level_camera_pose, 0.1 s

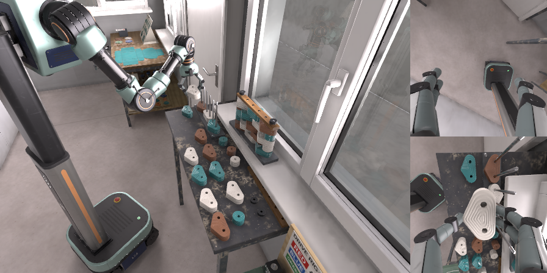R -65 569 1083, 10 99 9, 95 -13 30, 52, tips 0 -35 145, 12 35 147, -12 35 146. L -621 606 1414, 0 100 0, 78 0 -62, 126, tips 0 75 145, 12 -74 147, -12 -74 147. Base. Camera 782, 0 62 78, 100 0 0
R484642521510599509595487530052t500500500i500500500m500500500 L345651603500600500578500438126t500500500i500500500m500500500 B500500500

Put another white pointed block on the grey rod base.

R488638530508599507595490530037t500523494i500482497m500482497
